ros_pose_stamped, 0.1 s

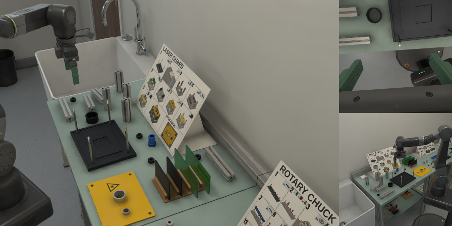R 451 81 1164, 0 0 -100, -37 -93 0, 110. Base. Camera -274 -1131 1923, 59 57 -57, 69 -72 -1
pose: {position: {x: 0.4515, y: 0.0810, z: 1.1637}, orientation: {x: -0.982, y: 0.187, z: 0.000, w: 0.001}}
gripper: {position: 0.1100}
base: {forward: 0.0000, left: 0.0000, turn_left: 0.000}

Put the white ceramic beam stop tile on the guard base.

base: {forward: 0.0221, left: 0.0557, turn_left: -0.001}
